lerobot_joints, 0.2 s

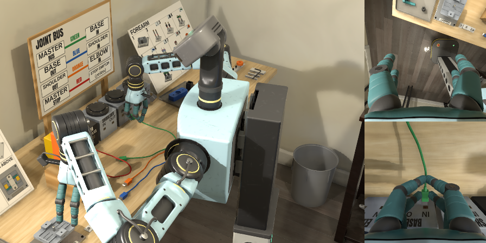R joints 33 81 -43 101 80 -82 -56, 418 -441 59, 0 0 -100, 28 96 0, 0, tips 19 -4 131, 19 6 132, -19 12 131, -19 -13 131. L joints 114 88 -79 130 -65 116 -43, 303 329 312, 0 0 -100, 0 -100 0, 112, tips 19 66 131, 19 -66 131, -19 -66 131, -19 66 131. Torso joints 681. Base. Camera -185 1251 1221, 20 -81 -55, -97 -25 2
{"right_j1.pos": 32.7, "right_j2.pos": 80.5, "right_j3.pos": -42.8, "right_j4.pos": 100.7, "right_j5.pos": 80.4, "right_j6.pos": -82.2, "right_j7.pos": -56.3, "right_grip.pos": 0, "right_thumb_x.pos": 18.9, "right_thumb_y.pos": -3.5, "right_thumb_z.pos": 131.1, "right_index_x.pos": 18.6, "right_index_y.pos": 6.1, "right_index_z.pos": 131.9, "right_middle_x.pos": -18.6, "right_middle_y.pos": 12.3, "right_middle_z.pos": 130.7, "right_ring_x.pos": -18.6, "right_ring_y.pos": -13.1, "right_ring_z.pos": 130.6, "left_j1.pos": 114.1, "left_j2.pos": 88.3, "left_j3.pos": -78.6, "left_j4.pos": 129.8, "left_j5.pos": -65.0, "left_j6.pos": 116.0, "left_j7.pos": -42.6, "left_grip.pos": 100, "left_thumb_x.pos": 18.6, "left_thumb_y.pos": 66.1, "left_thumb_z.pos": 131.0, "left_index_x.pos": 18.6, "left_index_y.pos": -66.1, "left_index_z.pos": 131.0, "left_middle_x.pos": -18.6, "left_middle_y.pos": -66.1, "left_middle_z.pos": 131.0, "left_ring_x.pos": -18.6, "left_ring_y.pos": 66.1, "left_ring_z.pos": 131.0, "t1.pos": 681.0, "forward.pos": 0.0, "left.pos": 0.0, "turn_left.pos": 0.0}

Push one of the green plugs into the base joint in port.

{"right_j1.pos": 32.3, "right_j2.pos": 80.3, "right_j3.pos": -43.0, "right_j4.pos": 100.4, "right_j5.pos": 79.9, "right_j6.pos": -81.4, "right_j7.pos": -56.3, "right_grip.pos": 0, "right_thumb_x.pos": 18.7, "right_thumb_y.pos": 22.2, "right_thumb_z.pos": 114.5, "right_index_x.pos": 18.6, "right_index_y.pos": -31.3, "right_index_z.pos": 103.2, "right_middle_x.pos": -18.6, "right_middle_y.pos": -23.4, "right_middle_z.pos": 107.1, "right_ring_x.pos": -18.6, "right_ring_y.pos": 22.0, "right_ring_z.pos": 107.9, "left_j1.pos": 114.1, "left_j2.pos": 88.3, "left_j3.pos": -78.6, "left_j4.pos": 129.8, "left_j5.pos": -65.0, "left_j6.pos": 116.0, "left_j7.pos": -42.6, "left_grip.pos": 100, "left_thumb_x.pos": 18.6, "left_thumb_y.pos": 66.1, "left_thumb_z.pos": 131.0, "left_index_x.pos": 18.6, "left_index_y.pos": -66.1, "left_index_z.pos": 131.0, "left_middle_x.pos": -18.6, "left_middle_y.pos": -66.1, "left_middle_z.pos": 131.0, "left_ring_x.pos": -18.6, "left_ring_y.pos": 66.2, "left_ring_z.pos": 131.0, "t1.pos": 681.0, "forward.pos": 0.0, "left.pos": 0.0, "turn_left.pos": 0.0}
